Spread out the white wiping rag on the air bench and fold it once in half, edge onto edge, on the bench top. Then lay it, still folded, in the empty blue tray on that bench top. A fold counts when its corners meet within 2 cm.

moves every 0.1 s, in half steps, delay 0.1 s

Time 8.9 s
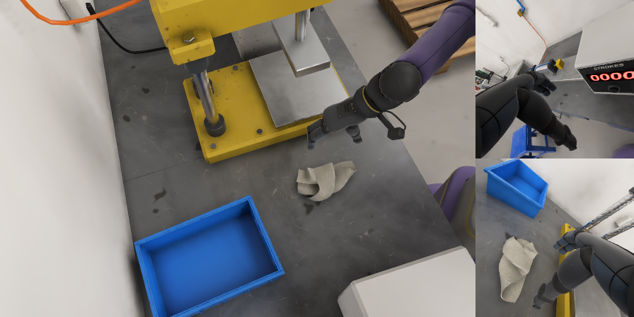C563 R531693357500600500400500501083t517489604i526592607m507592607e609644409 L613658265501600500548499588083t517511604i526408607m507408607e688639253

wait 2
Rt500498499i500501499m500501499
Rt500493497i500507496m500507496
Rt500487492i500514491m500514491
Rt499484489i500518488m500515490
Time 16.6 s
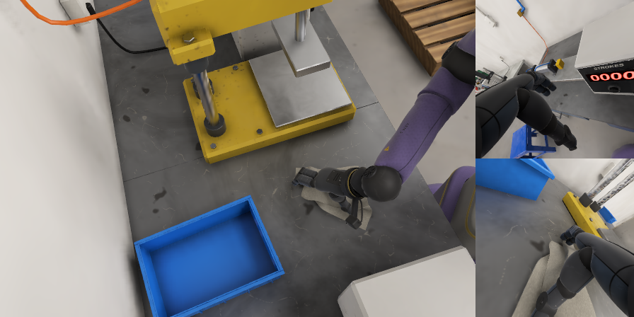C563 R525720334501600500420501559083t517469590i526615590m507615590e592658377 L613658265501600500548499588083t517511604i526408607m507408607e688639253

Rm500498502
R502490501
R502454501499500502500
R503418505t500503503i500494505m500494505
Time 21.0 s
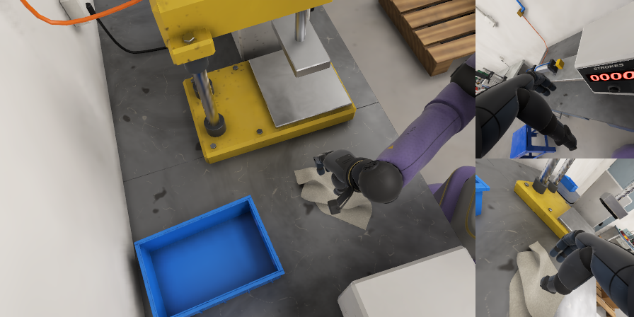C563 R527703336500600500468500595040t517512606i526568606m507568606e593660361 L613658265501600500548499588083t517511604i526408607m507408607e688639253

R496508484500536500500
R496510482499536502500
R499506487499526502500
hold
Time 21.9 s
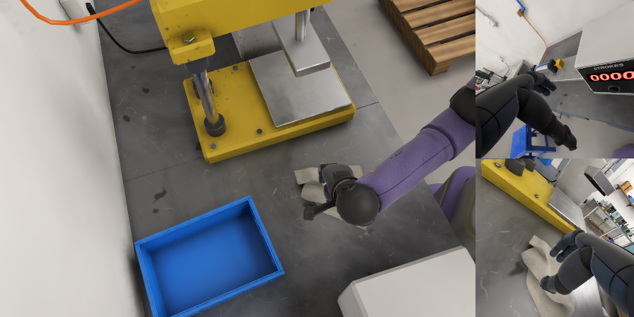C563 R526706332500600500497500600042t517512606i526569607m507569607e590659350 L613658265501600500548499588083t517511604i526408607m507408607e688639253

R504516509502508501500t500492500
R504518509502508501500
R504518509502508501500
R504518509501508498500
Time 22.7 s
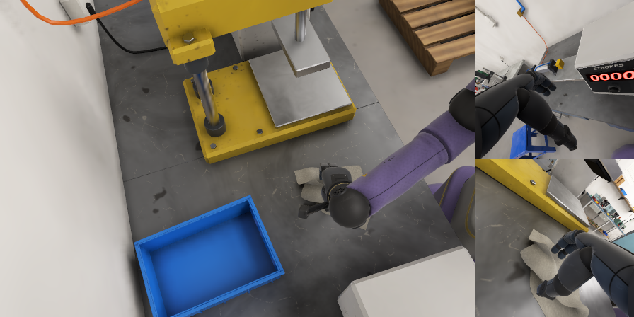C563 R527716335500600502506498600061t517502606i526578606m507578606e589658349 L613658265501600500548499588083t517511604i526408607m507408607e688639253

hold
R502500501
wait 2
Rt501499500i500501500m500501500
R503500497t501495500i500505500m500505500
R502500492t501493500i500506500m500506500
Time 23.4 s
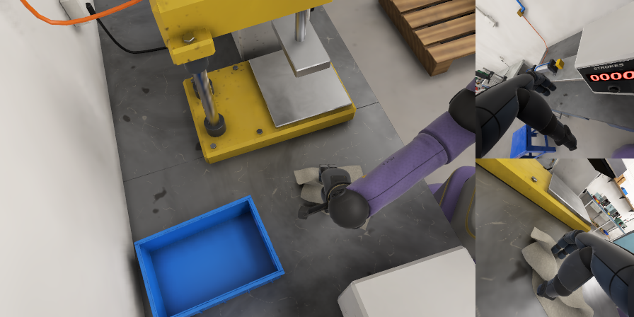C563 R526717335500600501506499600062t516501606i526579606m507579606e589658348 L613658265501600500548499588083t517511604i526408607m507408607e688639253

R503500490t501490499i500507500m500507500
R503500490t500492499i500505500m500505500
R503502490t500490497i500507500m500507500
R503502490t500492497i500506500m500506500
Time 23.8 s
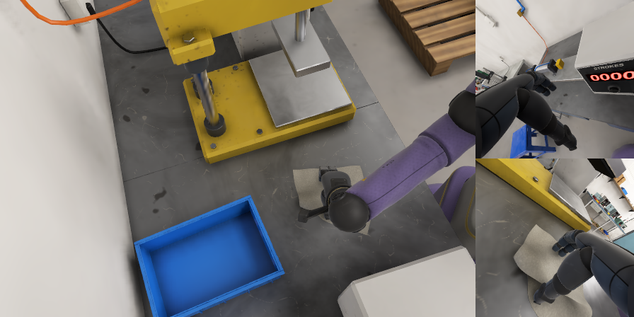C563 R526717333500600501506499600080t517491605i526587607m507587607e588658347 L613658265501600500548499588083t517511604i526408607m507408607e688639253

R503502490t501489495i500509498m500509498
R503502490t500491495i500509496m500509496
R503504490i500511494m500511494
R500504492t499501500i500508495m500508495
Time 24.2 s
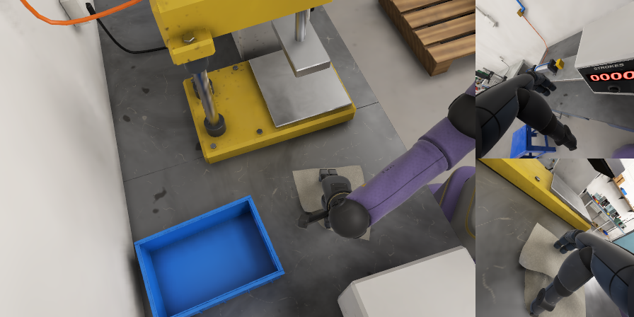C563 R526718331500600502506498600083t517479599i526597604m507597604e587657345 L613658265501600500548499588083t517511604i526408607m507408607e688639253

R500504492t500498498i500507495m500507495
R502504492t500500499i500501499m500501499
R503506490t500494494i500505496m500505496
R503506490t499495494i500505496m500505496
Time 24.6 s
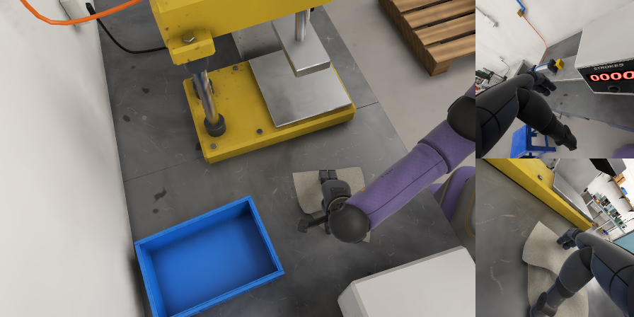C563 R526719329500600501506499600083t517477597i526604599m507604599e586657343 L613658265501600500548499588083t517511604i526408607m507408607e688639253

R503508490t500492490i500508493m500508493
R502506492t500494492i500506495m500506495
Rt501496493i500505496m500505496
R502492501t501497495i500502499m500502499
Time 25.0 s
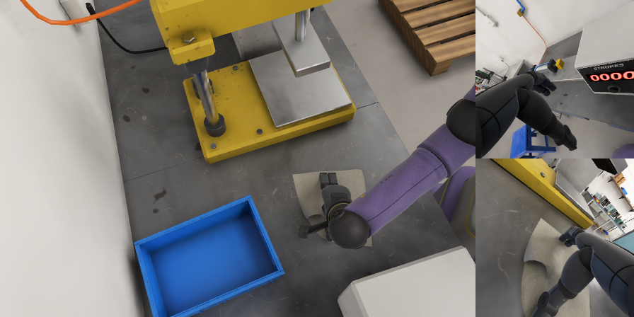C563 R526721327500600502506498600083t515469589i526613592m507613592e585656342 L613658265501600500548499588083t517511604i526408607m507408607e688639253

R502456501t502497495i500499500m500499500e503504511
R502418501498500499500t503498498i500499501m500499501
R502402501t503499500e514504502
R502406501498500499500t502499500e530498466
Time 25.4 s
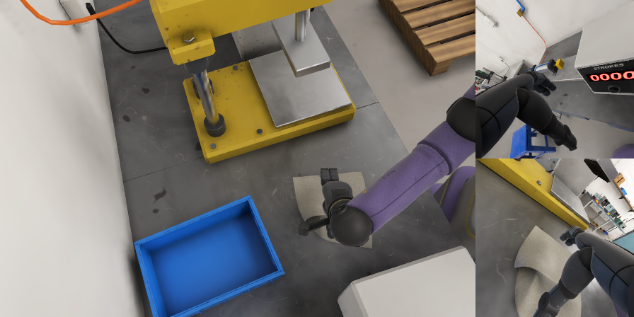C563 R526709327500600501506499600083t516470590i526613592m507613592e588657344 L613658265501600500548499588083t517511604i526408607m507408607e688639253

R502440501e525494461
R504478501
hold
hold
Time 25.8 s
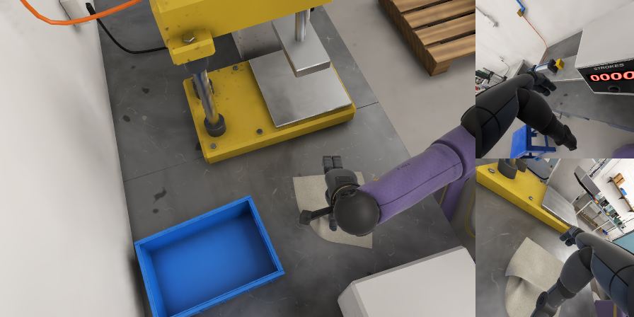C563 R526699327500600500506500600083t517469590i526613592m507613592e591657339 L613658265501600500548499588083t517511604i526408607m507408607e688639253

R489510501500510500500t500502503i500493505m500493505
R475522502502520501500t500509508i500487509m500487509
R467528501502524501500t500511509i500488509m500488509
R471524501502522501500i500488508m500488508
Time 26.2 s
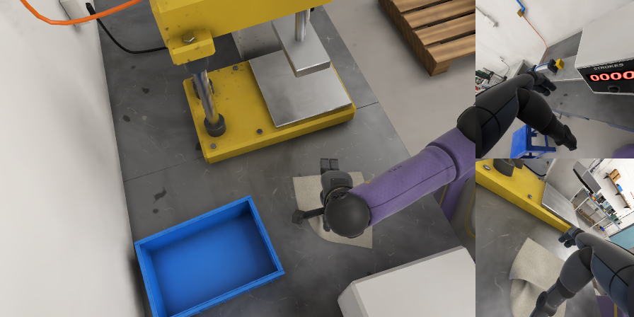C563 R522703327500600501516499599083t517474595i526604599m507604599e585654336 L613658265501600500548499588083t517511604i526408607m507408607e688639253

R485514502502514501500t500506503i500489506m500489506
Rt500505502i500488504m500488504
R502496501t500505503i500488502m500488502
Rt500506504i500489501m500489501
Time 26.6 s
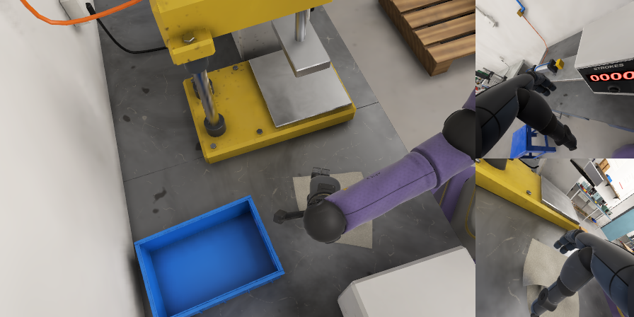C563 R519706327500600502524498597083t517483600i526590606m507590606e581652334 L613658265501600500548499588083t517511604i526408607m507408607e688639253

Rt500506503i500487500m500487500
Rt500509503i500490500m500490500
Rt500512502i500495500m500495500
Rt500514501i500497500m500497500
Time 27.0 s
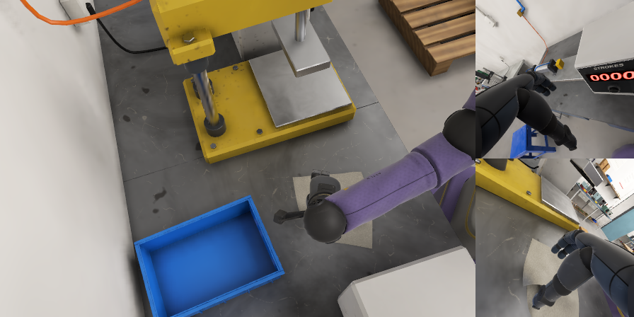C563 R519706327500600502524498597069t517492605i526576606m507576606e581652334 L613658265501600500548499588083t517511604i526408607m507408607e688639253

Rt500507502i500496500m500498500
Rt500518501i500486498m500492499
Rt500503500i500499500m500499500
Rt500498498i500503500m500503500
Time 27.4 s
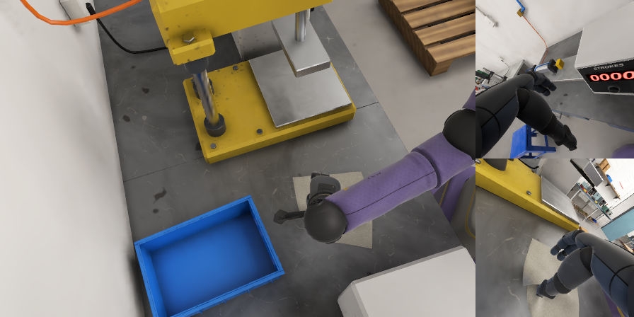C563 R519706327500600502524498597046t517508607i526569606m507569606e581652334 L613658265501600500548499588083t517511604i526408607m507408607e688639253

Rt500496499
Rt500500499
R502500501t500502500
R504512501
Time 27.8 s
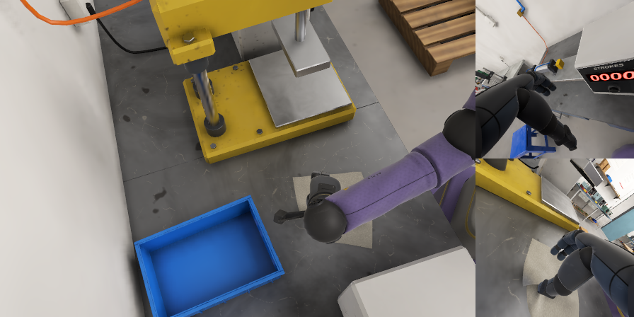C563 R519706327500600502524498597053t517505606i526574606m507574606e581652334 L613658265501600500548499588083t517511604i526408607m507408607e688639253

R504526501
R502532499
R502530499
R502530499
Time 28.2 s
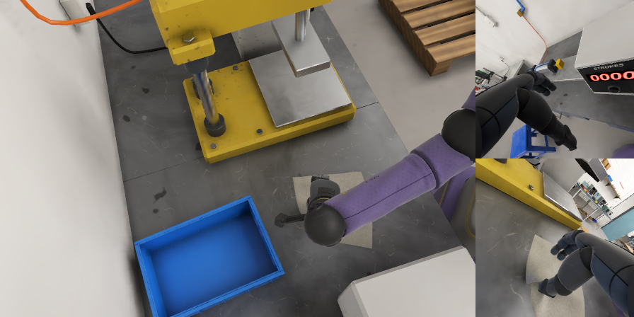C563 R519712327501600502524498597052t517506606i526574606m507574606e580652333 L613658265501600500548499588083t517511604i526408607m507408607e688639253

R502528499498502501500t500496500i500504500m500504500
R501514496
R502500492500502500500t500493500i500507500m500507500
R503500490501502498500t500492500i500506500m500506500
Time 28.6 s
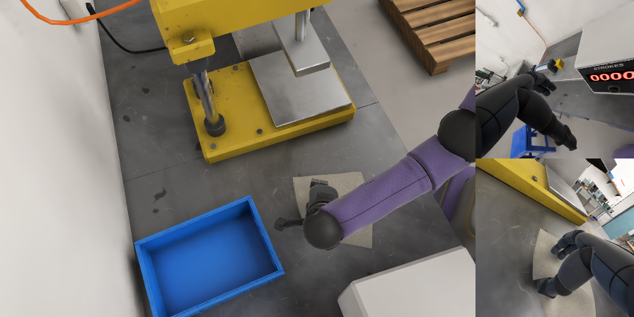C563 R519717326500600501525499597058t517504606i526578606m507578606e578651333 L613658265501600500548499588083t517511604i526408607m507408607e688639253

R500500492500502500500t500491499i500506500m500506500
R498500491500502500500t500490498i500506500m500506500
R498500491t501490497i500507500m500507500
R498500491500504500500t501490497i500507500m500507500
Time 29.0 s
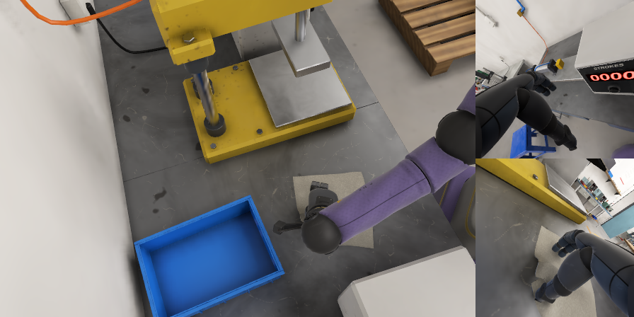C563 R518717324500600501527499596077t516493605i526585606m507585606e576649331 L613658265501600500548499588083t517511604i526408607m507408607e688639253

R500500492t501493497i500505500m500505500
R500500494500504500500t500493498i500508498m500508498
R500502494t500496498i500512495m500511495
R498502491500502500500i500511494m500511494
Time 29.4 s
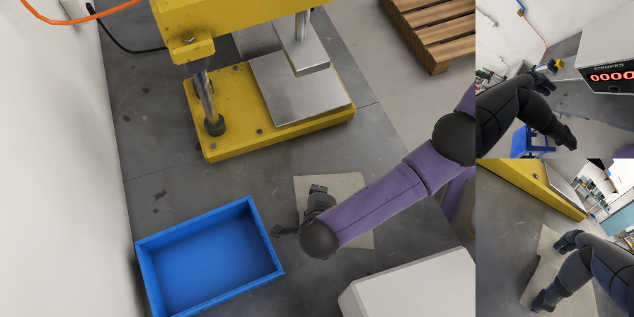C563 R517717322500600502529498596083t517483601i526594605m507594605e573647329 L613658265501600500548499588083t517511604i526408607m507408607e688639253

R498502491500502500500t500499499i500510494m500508495
R498504493500504500500t499496496i500505496m500504497
R498504493t500498497i500500499m500500499
R500506494500502500500t498493493i500504497m500503497
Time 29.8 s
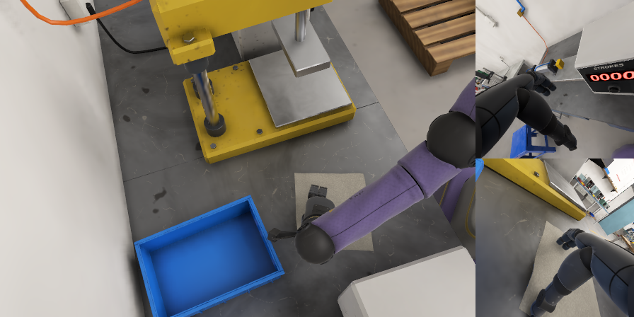C563 R516719320500600501531499595083t516478598i526605599m507605599e569645328 L613658265501600500548499588083t517511604i526408607m507408607e688639253

R500504494498502499500t500493493i500504497
R501500496500502500500t501494494
R502490501t502499499m500501499
R501460502t501502502
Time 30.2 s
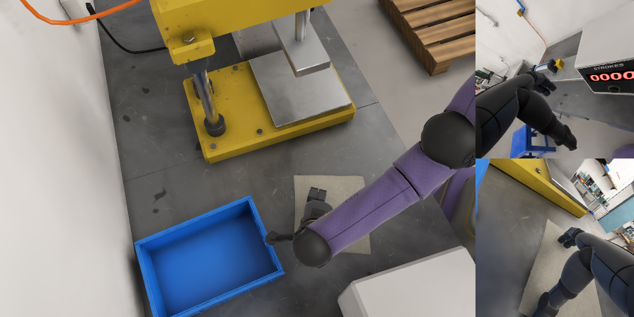C563 R516720318500600501532499595083t516470591i526608596m507608596e568643327 L613659265501600500548499588083t517511604i526408607m507408607e688639253

R501432502498500501500t500502503
R504418501t500502502
R506422502
R504450501
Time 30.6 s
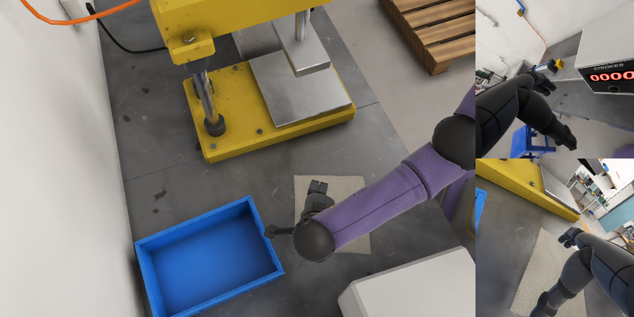C563 R516706319500600500533500595083t517473594i526608596m507608596e575647328 L613658265501600500548499588083t517511604i526408607m507408607e688639253

R504482501
R502494501
hold
hold
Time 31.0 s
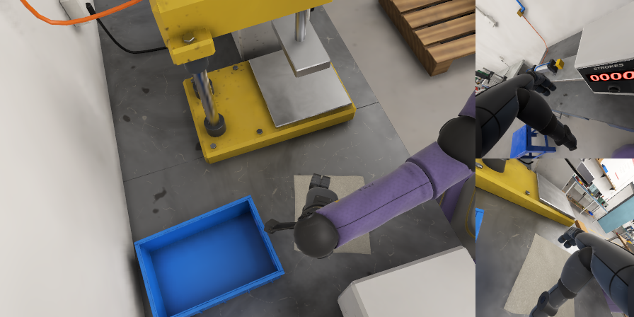C563 R516702319500600500532500595083t517473594i526608596m507608596e576648327 L613658265501600500548499588083t517511604i526408607m507408607e688639253

hold
Rt500501501i500499501m500499501
Rt500504504i500495504m500495504
Rt501509507i500490507m500490507
Rt499513508i500487508m500487508
Rt502512507i500489507m500489507
Ri500493504m500493504
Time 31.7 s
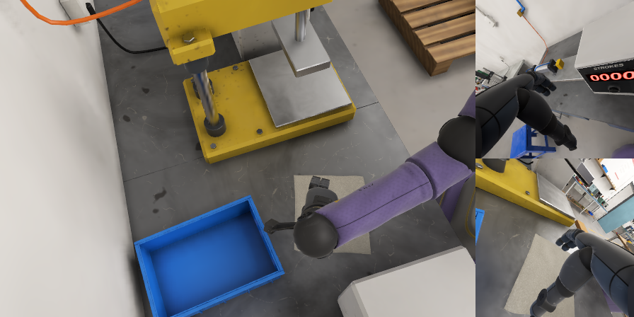C563 R516702319500600500532500595083t517483602i526597604m507597604e576648327 L613658265501600500548499588083t517511604i526408607m507408607e688639253

Rt500504502
hold
hold
R507498506500486500500t499512502i500488500m500488500
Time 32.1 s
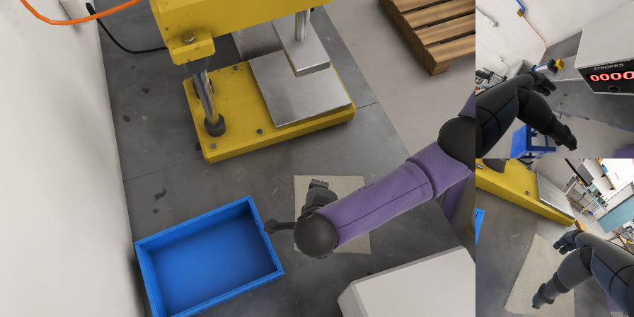C563 R516702319500600500532500595083t517489604i526592607m507592607e576648327 L613658265501600500548499588083t517511604i526408607m507408607e688639253

R512500509500470500500t500513501
R516500510500464500500t500514501i500489500m500489500
R516498510500464500500t500510500i500489500m500489500
R516500510500464500500t500511500i500489500m500489500
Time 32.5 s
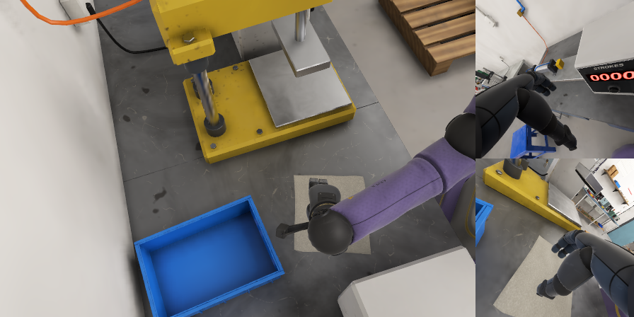C563 R518702321500600500508500600057t517505606i526578607m507578607e583652333 L613658265501600500548499588083t517511604i526408607m507408607e688639253

R515500512500464500500t500504500i500489500m500489500
R513500512500464500500t500503500i500495500m500495500
R513500512500464500500t500503500i500496500m500496500
R514500510499464502500
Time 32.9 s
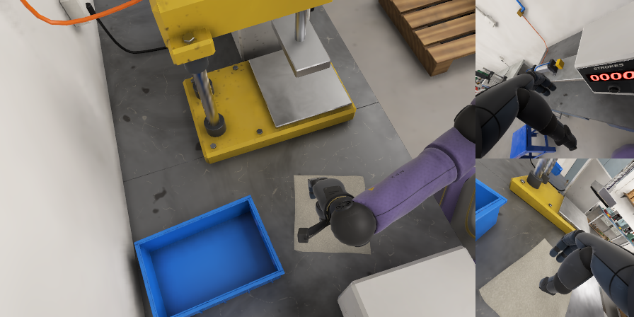C563 R521703323500600500481500598042t517511606i526568607m507568607e590657341 L613658265501600500548499588083t517511604i526408607m507408607e688639253

R516500510499464502500t500499500i500499500m500499500
R516500510500466500500t500506499i500494499m500497499
R513500512500466500500t500502500i500500499m500500499e516510548
R513500512500464500500i500501500m500501500
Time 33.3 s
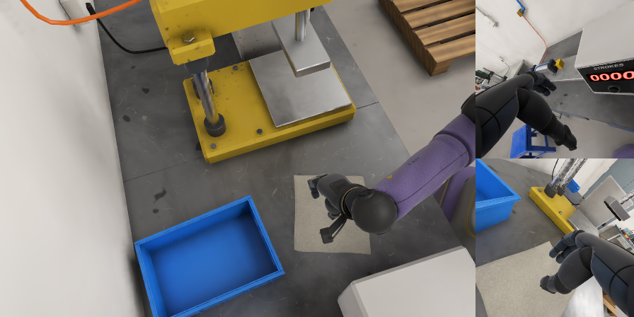C563 R524703325500600500455500590035t517515606i526565606m507565606e595660350 L613658265501600500548499588083t517511604i526408607m507408607e688639253

R513500512500464500500
R513500512500464500500t500499500
R513500512500464500500e505502559
R513500512500464500500e492498570
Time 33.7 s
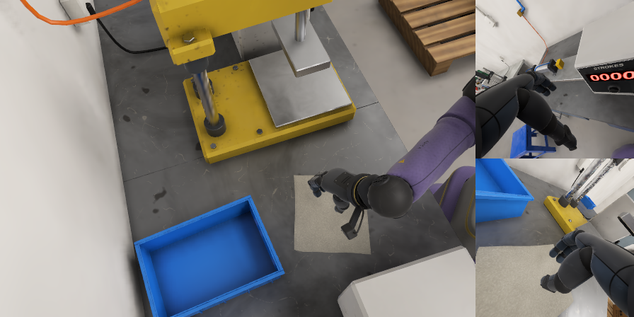C563 R527704327500600500433500574038t517514606i526567607m507567607e599661362 L613658265501600500548499588083t517511604i526408607m507408607e688639253

R513500512498464499500e487492573
R514500510498466499500e483488572
R514500510500466500500e479484571
R514500510500464500500e485484564
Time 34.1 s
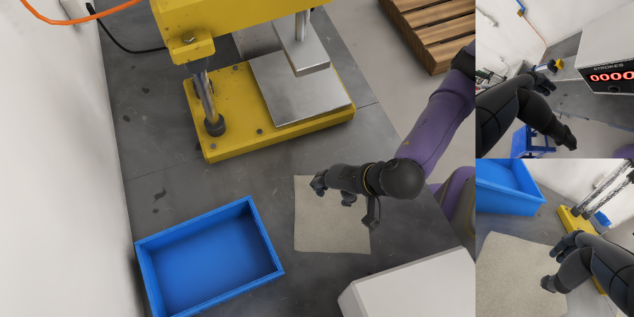C563 R529704329500600500415500553038t517513606i526567607m507567607e595658378 L613658265501600500548499588083t517511604i526408607m507408607e688639253

R513500512500464500500e495484557
R513500512500464500500e498484553
R514498510500464500500e495480550
R514500510498466499500e493478550
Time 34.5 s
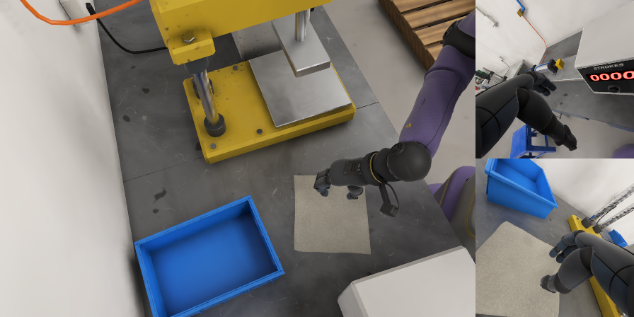C563 R532705331500600500404500528038t517513606i526567607m507567607e594654390 L613658265501600500548499588083t517511604i526408607m507408607e688639253

R513500512498466501500
R513500512499464502500
R514500510500464500500
R514500510500464500500
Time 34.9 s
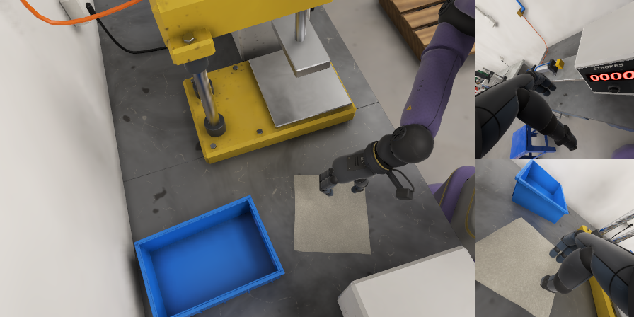C563 R535705334500600499400500501038t517513606i526567607m507567607e592649401 L613658265501600500548499588083t517511604i526408607m507408607e688639253

R515500512500464500500
R516498510500466500500
R514498510500466500500
R514500510500464500500e467460537
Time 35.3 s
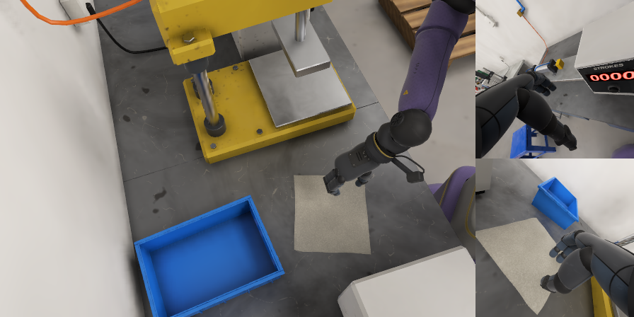C563 R537706336500600500403500475038t517513606i526567607m507567607e589641410 L613658265501600500548499588083t517511604i526408607m507408607e688639253

R513500512500464500500e464458534
R513500512500464500500e468460529
R514500510500464500500e467460524
R514500510500466500500e463460521
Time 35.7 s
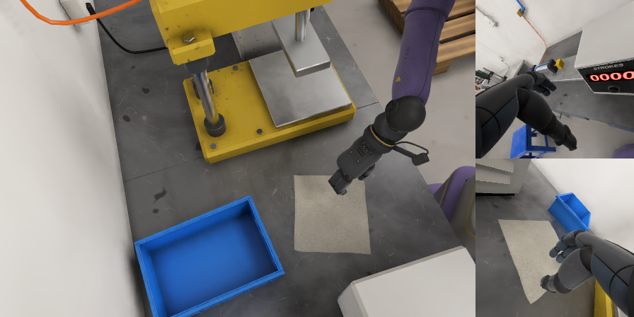C563 R540706338500600500414500449038t517513606i526567607m507567607e581632416 L613658265501600500548499588083t517511604i526408607m507408607e688639253

R514500510500468500500
R509498506500480500500
hold
hold
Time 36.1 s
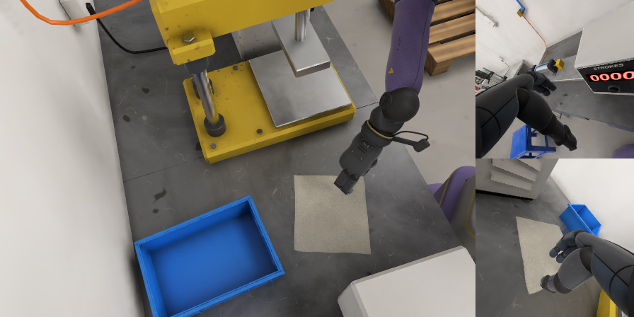C563 R542707339500600500423500436038t517513606i526567607m507567607e576627418 L613658265501600500548499588083t517511604i526408607m507408607e688639253

R511518507499494502500
R515540512499490502500
R514544510
R507536504500498500500
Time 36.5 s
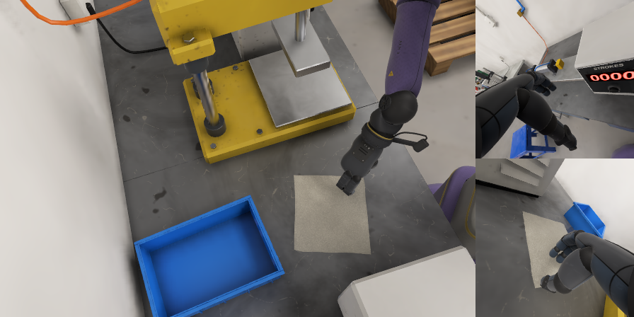C563 R544714341500600500426500433038t517513606i526567607m507567607e579630418 L613658265501600500548499588083t517511604i526408607m507408607e688639253

R504520501
hold
hold
Rt500506500i500495500m500495500
hold
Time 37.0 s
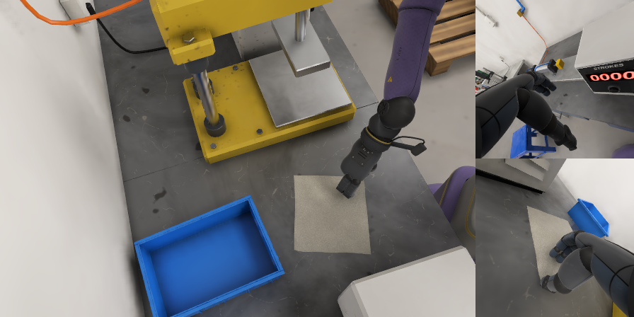C563 R544716341500600500426500433037t517514606i526566607m507566607e580631417 L613658265501600500548499588083t517511604i526408607m507408607e688639253

R502500501i500495500m500495500
Rt500505500i500495500m500495500
Rt500505500i500495500m500495500
Ri500495500m500495500
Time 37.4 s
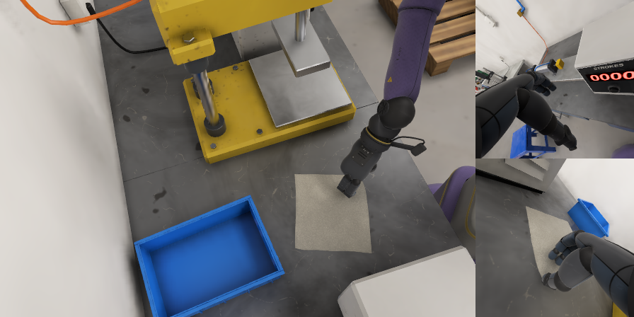C563 R544716341500600500426500433024t517520606i526559607m507559607e579631416 L613658265501600500548499588083t517511604i526408607m507408607e688639253

Rt500505500i500495500m500495500
Rt500505500i500495500m500495500
Rt500505500i500495500m500495500
Rt500506500i500495500m500495500
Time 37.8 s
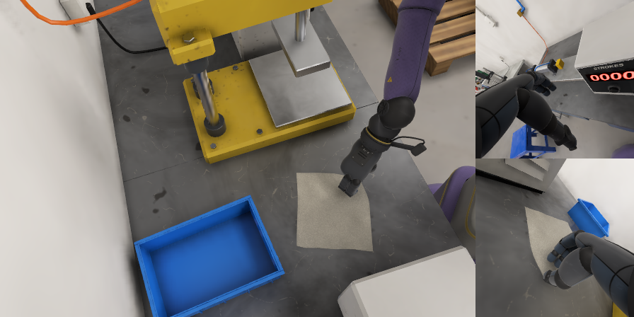C563 R544716341500600500426500433014t517524606i526553607m507553607e579631416 L613658265501600500548499588083t517511604i526408607m507408607e688639253

Rt500506500i500496500m500496500
Rt500503500i500499500m500499500
Rt502516494i500490495m500494497
Rt503528487i500481490m500489495
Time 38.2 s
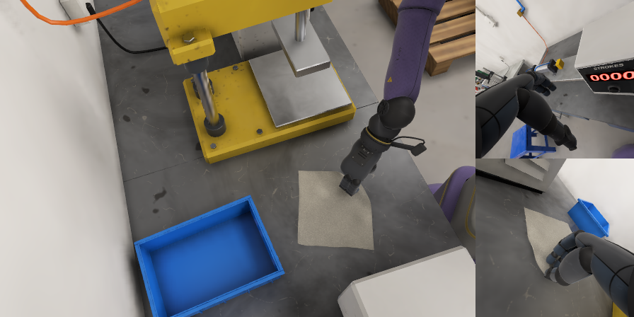C563 R544716341500600500426500433002t517531605i526549606m507549606e579631416 L613658265501600500548499588083t517511604i526408607m507408607e688639253

R501496502t503527487i500481490m500489496
R498482501498508499500t503518491i500487493m500494498
R491470502498516499500t502514493i500489494m500496498
R489464501499518502500t502510496i500492496m500498499
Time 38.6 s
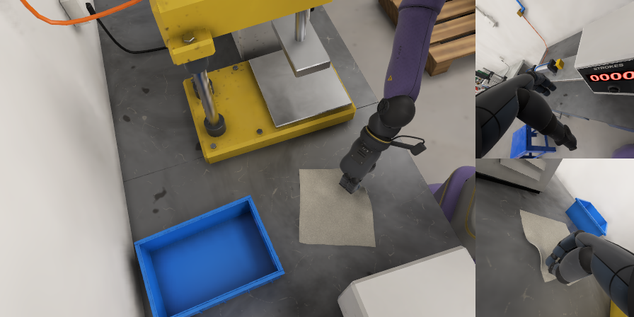C563 R543714341500600499422500437000t517539603i526544604m507544604e581631417 L613658265501600500548499588083t517511604i526408607m507408607e688639253

R489464501499516502500t501505498i500495498m500499500
R496478501500510500500t500493503i500505502m500505502
R500492500
Rt500494502
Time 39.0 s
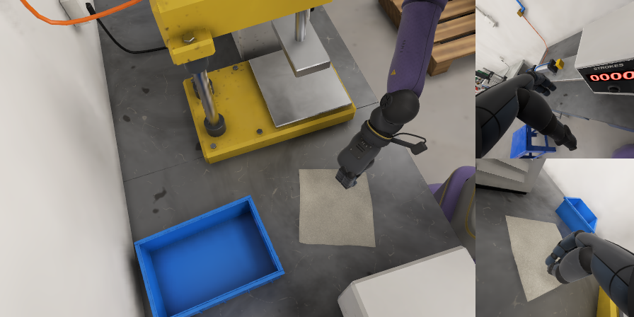C563 R541709341500600499418500443000t517534605i526547606m507547606e582631418 L613658265501600500548499588083t517511604i526408607m507408607e688639253

hold
Rt500493500i500506500m500506500
R506500502500498500500t500482500i500518500m500516500
R507502504499496502500t500483500i500517500m500517500
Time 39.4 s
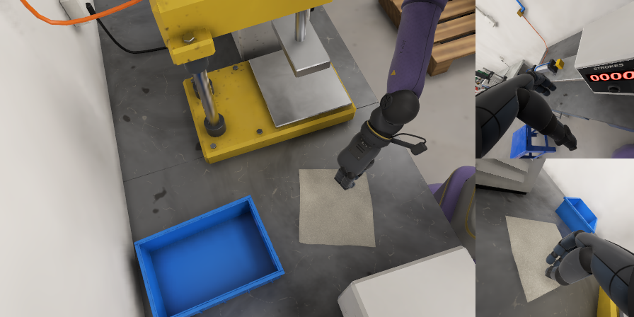C563 R541709341500600499418500443014t517526606i526555606m507555606e582631418 L613658265501600500548499588083t517511604i526408607m507408607e688639253

R509504504499494502500
R512506503
R510506503500496500500
R510504503499494502500
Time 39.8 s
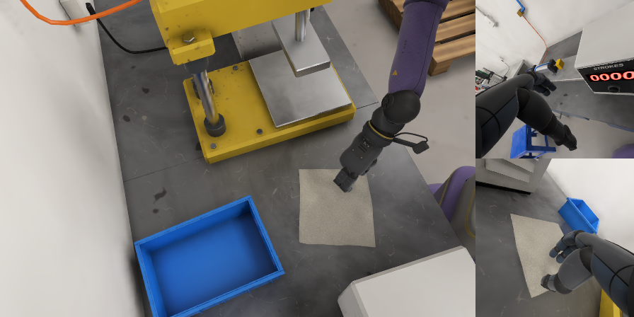C563 R543711341499600499420499440037t517514606i526567606m507567606e583631418 L613658265501600500548499588083t517511604i526408607m507408607e688639253

R509504504499494502500
R509504504499494502500
R510504503499494502500
R510504503500496500500
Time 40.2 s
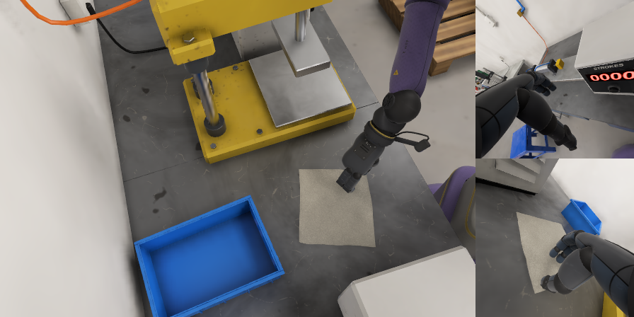C563 R544713342498600499423498436038t517514606i526567606m507567606e584631419 L613658265501600500548499588083t517511604i526408607m507408607e688639253

R509506504500496500500
R507510504499496502500
R506516502
R504518499500498500500
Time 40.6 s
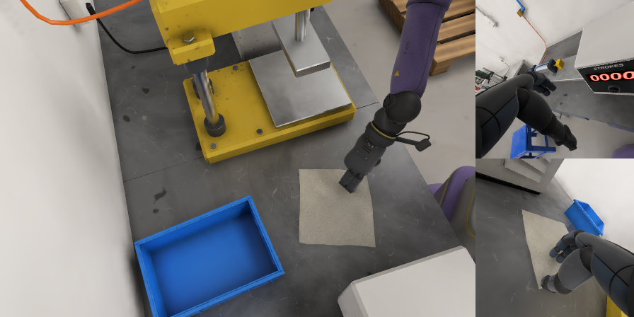C563 R545715343498600499424497435038t517513606i526567606m507567606e585632418 L613658265501600500548499588083t517511604i526408607m507408607e688639253

R502512499
hold
hold
R503504505
